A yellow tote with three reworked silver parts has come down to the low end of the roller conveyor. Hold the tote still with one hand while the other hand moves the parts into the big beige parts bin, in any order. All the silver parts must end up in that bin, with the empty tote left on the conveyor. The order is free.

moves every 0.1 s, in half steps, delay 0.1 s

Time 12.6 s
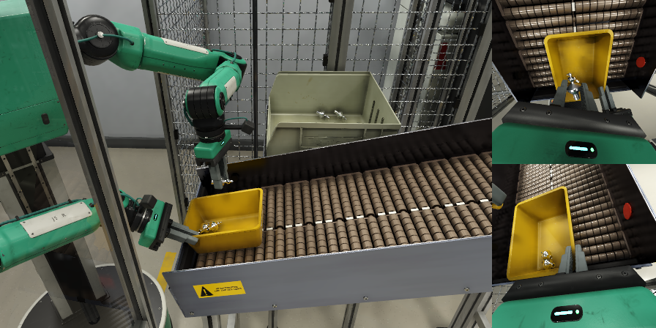C534 R464662411585552503495514401007e364603339 L482634437516598492467498406027e481593533

L554424556497486472500
L558426560497486472500
L560436562497488472500
L564444564497488472500
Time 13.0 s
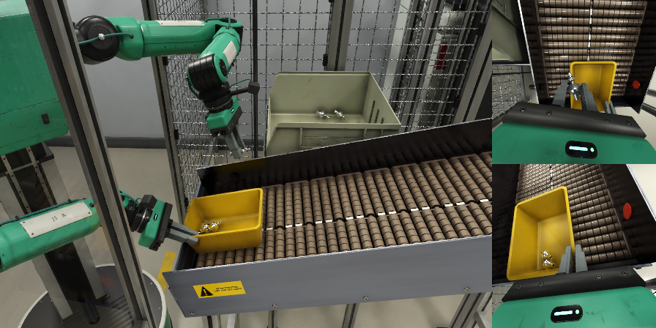C534 R464662411585552503495514401007e364603339 L495619449536593492476501403027e479566546

L570456569497486472500
L571466573497486472500
L573474579497486472500
L575478583497486470500
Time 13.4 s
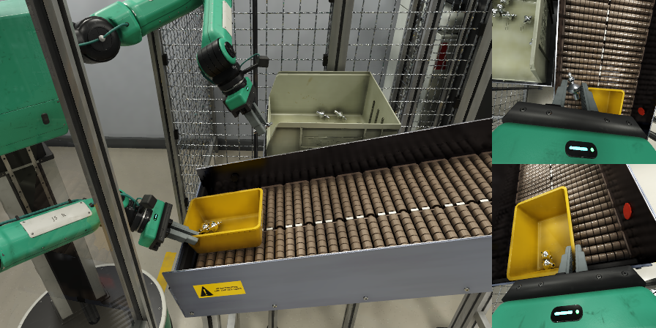C534 R464662411585552503495514401007e364603339 L511612464555583494487502401027e468531552

L575482583497486470500
L573486583497486472500
L571490585497486474500
L571496585499486476500
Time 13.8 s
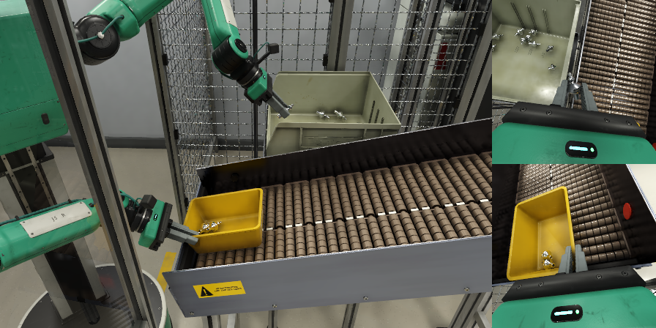C534 R464662411585552503495514401007e364603339 L528609482572570499497501400027e459522556

L569508581499486482500
L567520576498488490500e504510502
L559536574498490498500e512514496
L553548572500490502500e518520495
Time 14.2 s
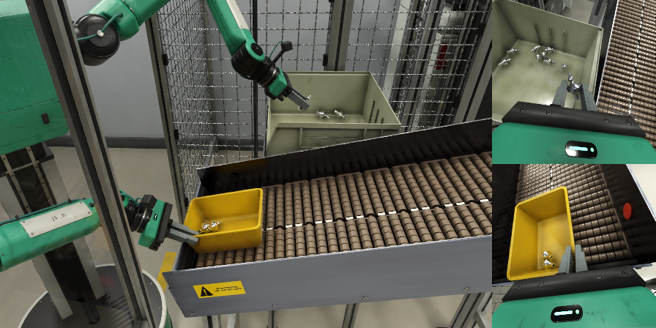C534 R464662411585552503495514401007e364603339 L543614498577564504506500400027e458523557

L552556570500490506500
L552558564500490508500
L548564556500490508500
L542576548500492508500
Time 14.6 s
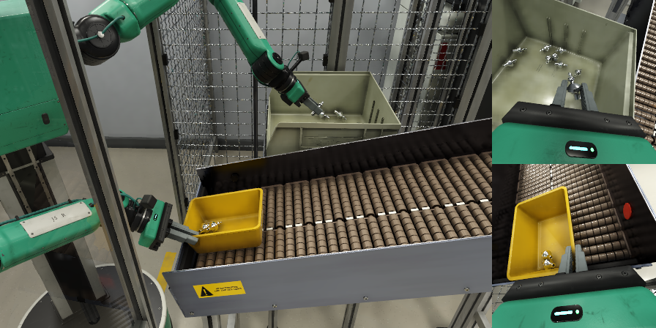C534 R464662411585552503495514401007e364603339 L555627512573568510513500401027e463529556

L537586535498494506500
L529590523498494506500
L520584513500496504500
L512578508
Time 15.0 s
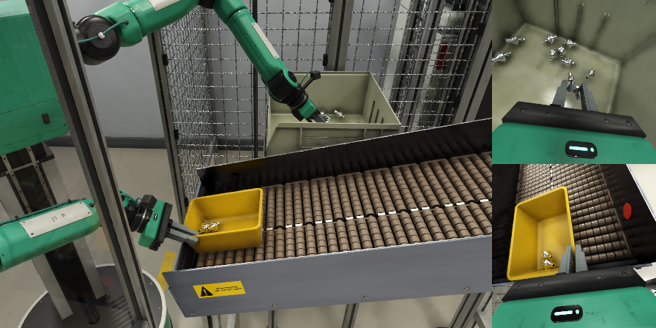C534 R464662411585552503495514401007e364603338 L562644518569571512517500401027e469540555

L508562502500498500500
L504544500
L500524500
L498512500500500500523
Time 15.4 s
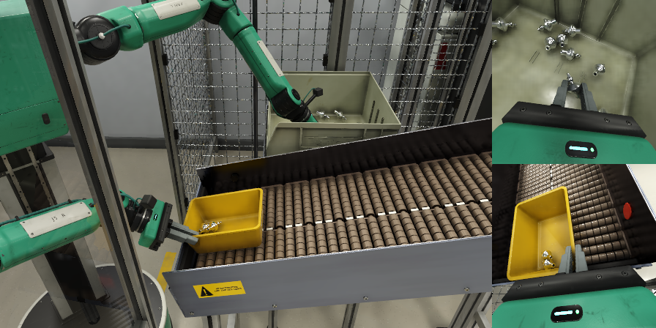C534 R464662411585552503495514401007e364603338 L564658518569572512518500402025e474552552

L498504500
hold
hold
hold
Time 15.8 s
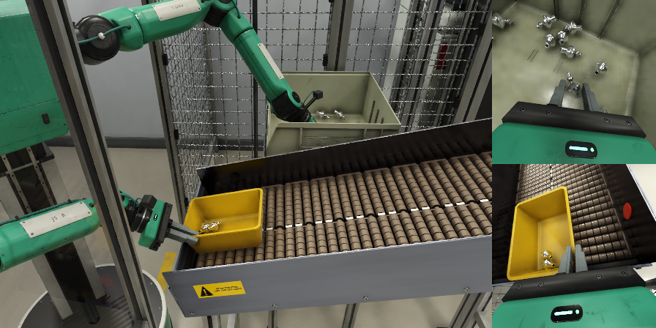C534 R464662411585552503495514401007e364603339 L565659518568572512518500402048e474553552

hold
hold
hold
hold
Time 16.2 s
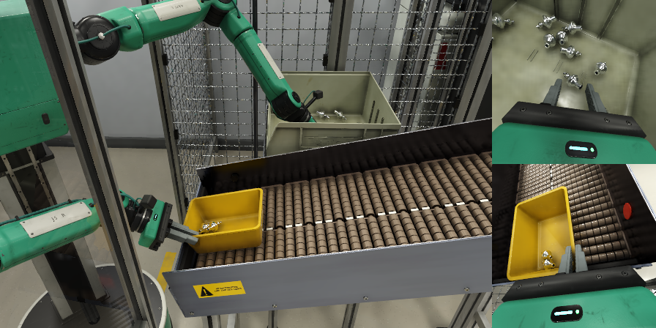C534 R464662411585552503495514401007e364603339 L565659518568572512518500402048e474553552

hold
hold
L496494500
hold
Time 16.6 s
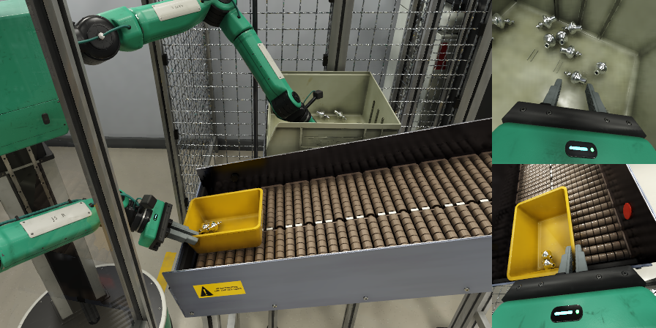C534 R464662411585552503495514401007e364603339 L565658518568572512518500402048e474553552

hold
hold
hold
L494488500
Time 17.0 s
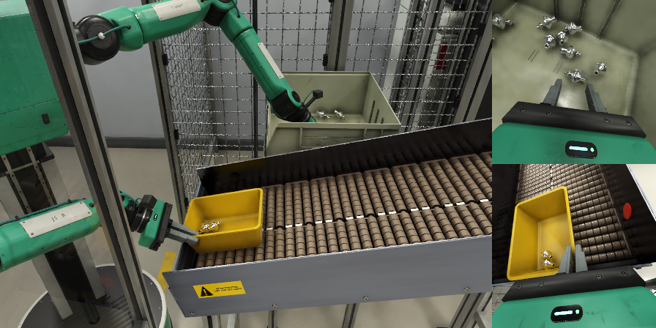C534 R464662411585552503495514401007e364603339 L564658518568572512518500402048e474553552

L490474498
L486456498
L484442495
L482426495500502498500
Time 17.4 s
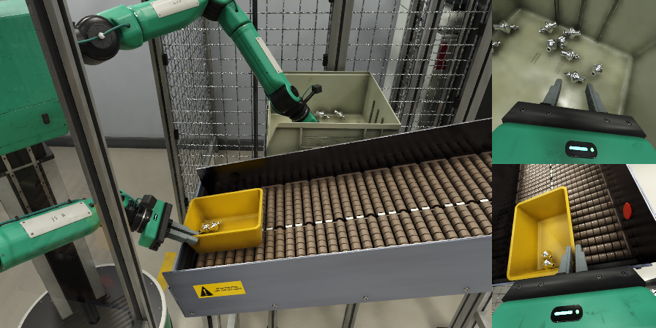C534 R464662411585552503495514401007e364603339 L562650517569572512518500402048e472546553

L480414491500502496497
L477406483500504496507
L473404473502506494493e472436505
L467408461502508492500
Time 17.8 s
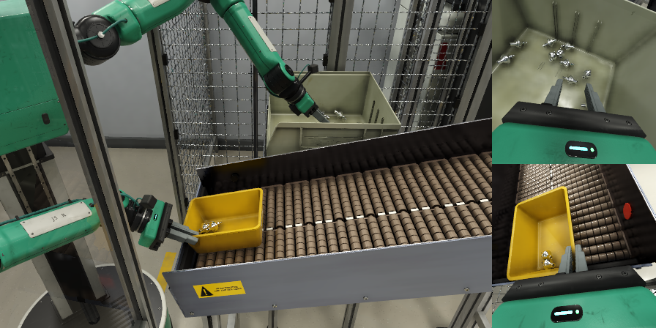C534 R464662411585552503495514401007e364603339 L558631514571569511515500401042e465533556

L462412451500508490488
L456418442500508490500
L452424438500508492495
L446436436498504494500e486478499
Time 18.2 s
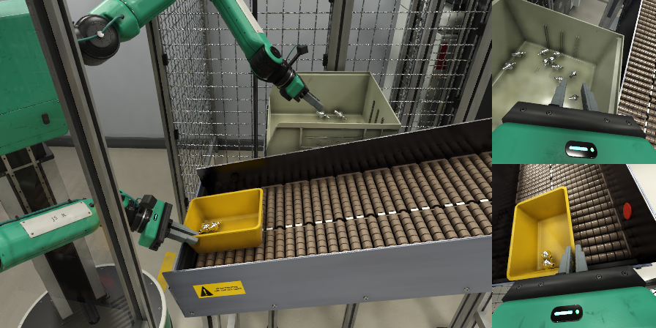C534 R464662411585552503495514401007e364603339 L549614502576564507509500400025e459524557

L440446436496500498497
L432462434492494504500
L424476431488488508500
L418492431486482513500
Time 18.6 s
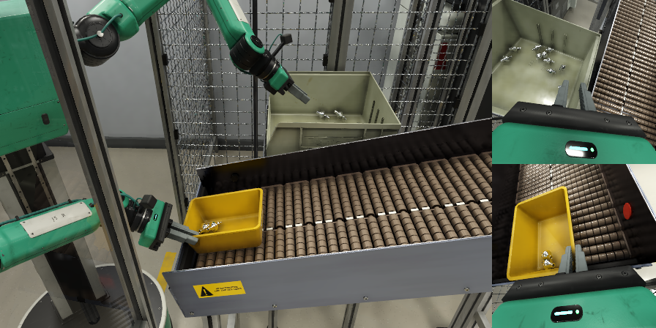C534 R464662411585552503495514401007e364603339 L537606490576565506512495401022e457522557

L416504431483478519500e538546489
L412510429481476521500
L410514429481476521500
L410516431481476521500
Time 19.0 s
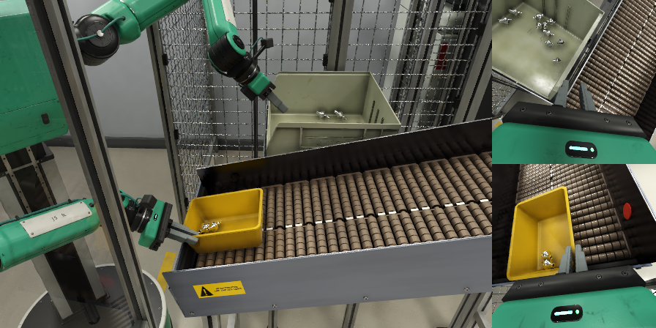C534 R464662411585552503495514401007e364603339 L519607475565576509529486405022e464530556

L408518433481474521500
L410528437483476519500
L418540439483478519500
L424556443483478519500
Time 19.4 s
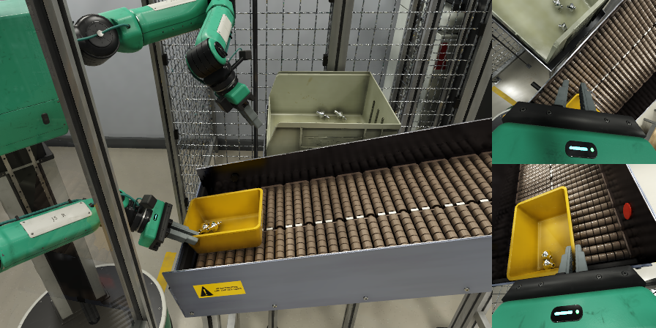C534 R464662411585552503495514401007e364603339 L500612461551586508547480414022e475553550

L432564450483478517500
L434574454485478517500
L434580454485480517500
L434582454485482515500
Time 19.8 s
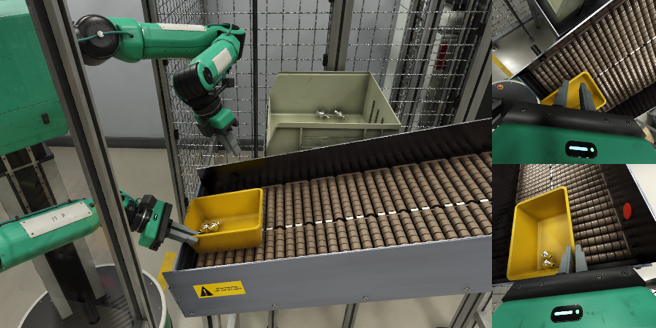C534 R464662411585552503495514401007e364603339 L484629449536593505565479427022e481584538

L437582458485482515500
L447582464486482513500
L459578471488486512500
L471566477492490510500
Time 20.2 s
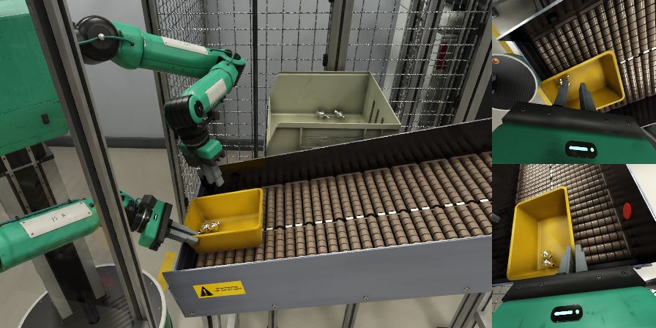C534 R464662411585552503495514401007e364603339 L474645442527596500575479437022e479597533

L481556483496492506500
L490540492498496502500
L496530498498500502500
L500514500
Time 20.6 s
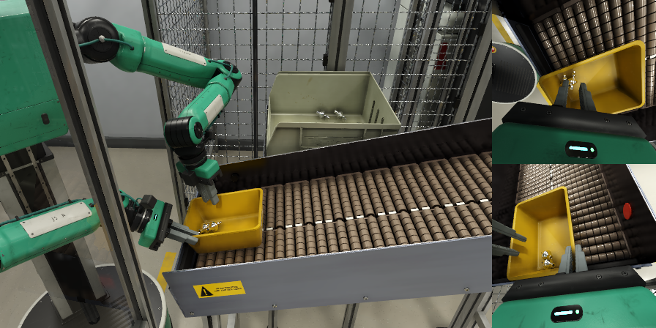C534 R464662411585552503495514401007e364603339 L471657439523597498579480441022e476605531

L500502500
hold
hold
L498508500
L502518498
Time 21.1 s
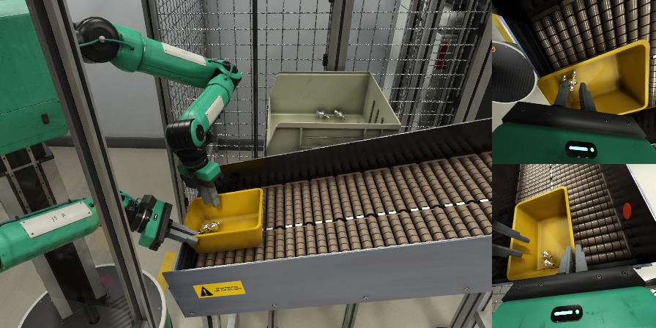C534 R464662411585552503495514401007e364603339 L472658439523597498578480441022e476605532

L504530498
L506538498498500498500
L508542498
L508540498
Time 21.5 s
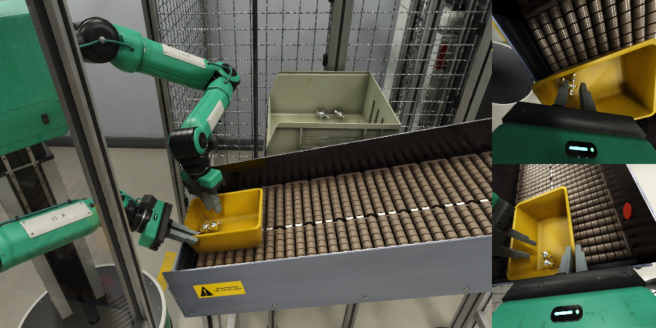C534 R464662411585552503495514401007e364603339 L473665439523597497578480441022e474608532

L506534498
L504526498
L502522498e500506494
L502522498
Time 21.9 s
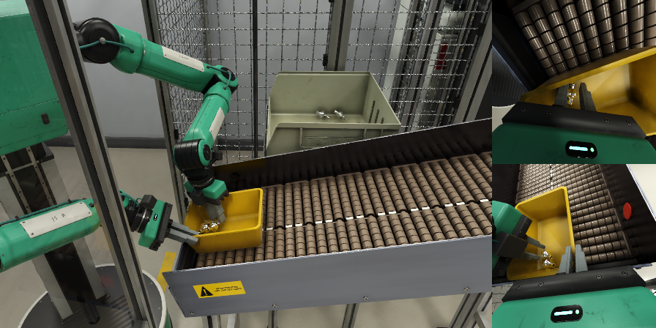C534 R464662411585552503495514401007e364603339 L475673438523597497578480441022e473610531

L502516498
L500508500
L498502500
hold
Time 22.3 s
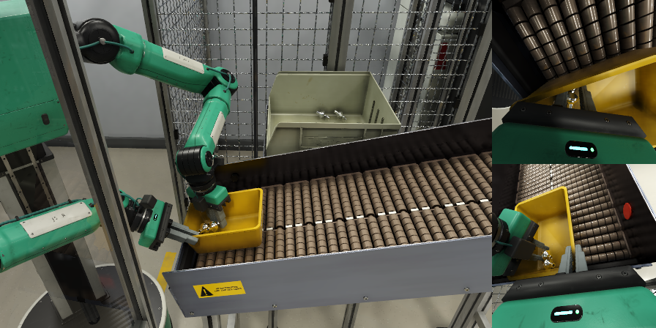C534 R464662411585552503495514401007e364603339 L476676438523597497578479441022e473611531

L498498500500500500478
hold
hold
hold
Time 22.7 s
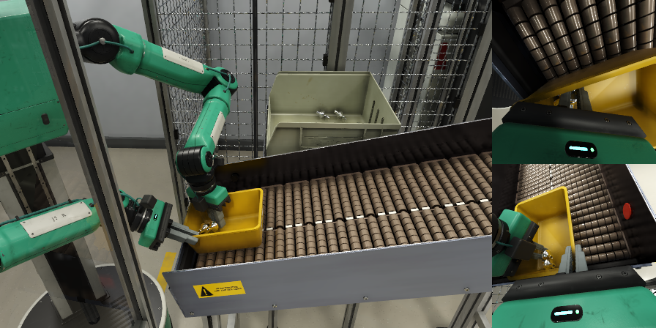C534 R464662411585552503495514401007e364603339 L476676438523597497578480441011e473611531

hold
L496492500
L494482502
L490466502
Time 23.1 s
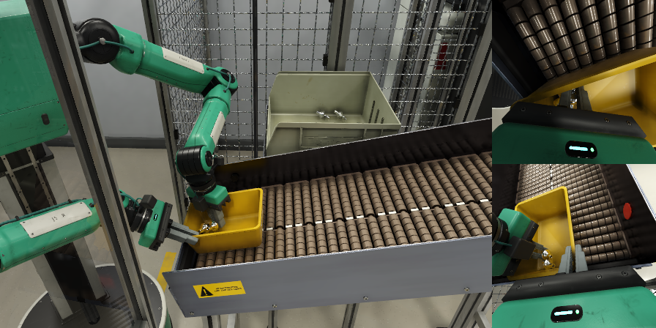C534 R464662411585552503495514401007e364603339 L475675438523597497578480441011e473610531

L488452502
L484438501
L482428503
L480422503
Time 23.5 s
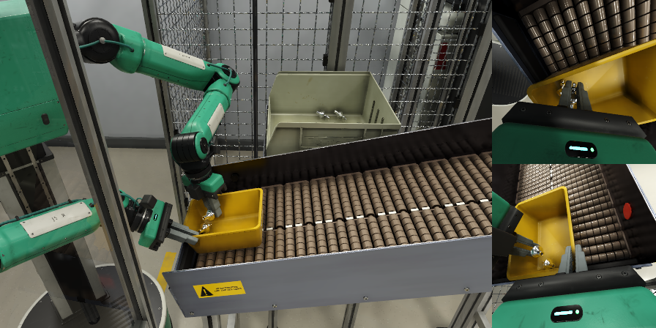C534 R464662411585552503495514401007e364603339 L473664438523597497578479441011e474608532

L480420503
L484436503
L488456502
L492478502
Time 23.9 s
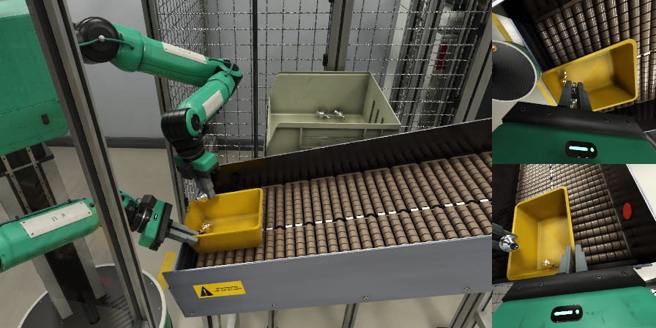C534 R464662411585552503495514401007e364603339 L470649439523597497578479441011e477604531

L496492500
hold
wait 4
L496500500
hold
